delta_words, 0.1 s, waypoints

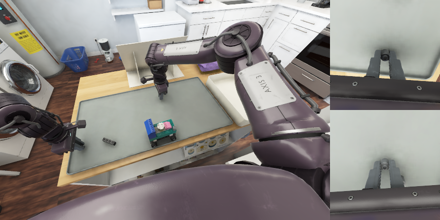R -26 510 472, 0 100 0, -34 0 94, 14. L -389 510 163, 0 100 0, 34 0 -94, 14. Base. Head -12 54. Camera 538, 0 81 59, 100 0 0

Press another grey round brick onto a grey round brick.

R right 0 tipaway 0 close 14 L right 0 tipaway 0 close 14 B500500500 E497500
